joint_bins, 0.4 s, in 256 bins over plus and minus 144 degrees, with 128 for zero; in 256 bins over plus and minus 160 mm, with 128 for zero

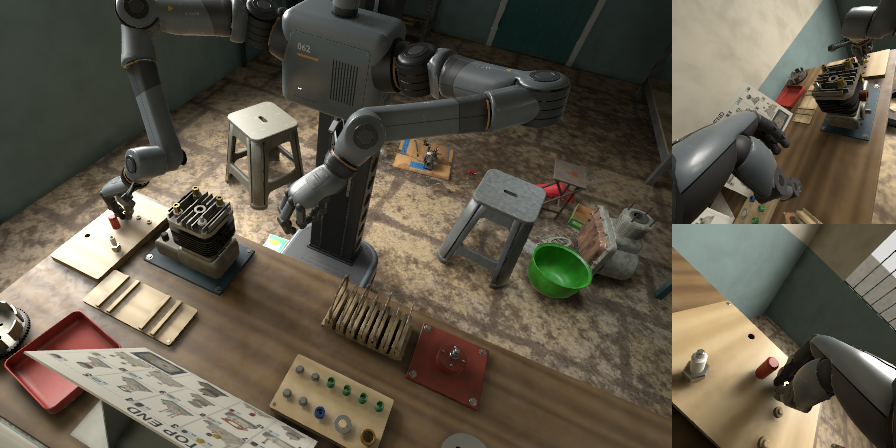R joints 83 68 -120 106 58 -72 149, 541 -379 20, 0 0 -100, 17 -98 0, 3, tips 17 38 123, 24 52 125, 6 64 125, -13 40 66. L joints 76 91 -76 138 72 -47 40, 505 145 243, 0 0 -100, -83 56 0, 47, tips 17 -15 124, 26 -78 125, 6 -78 125, -13 -40 66. Torso joints 683. Base. Camera 1014 399 832, -65 -24 -72, -43 90 9

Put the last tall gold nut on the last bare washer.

130 130 129 130 129 126 126 0 128 127 128 128 128 128 128 127 128 128 128 125 128 128 128 128 128 128 128 126 128 128 128 128 128 128 128 128 128 128 128 128 128 128 128 128
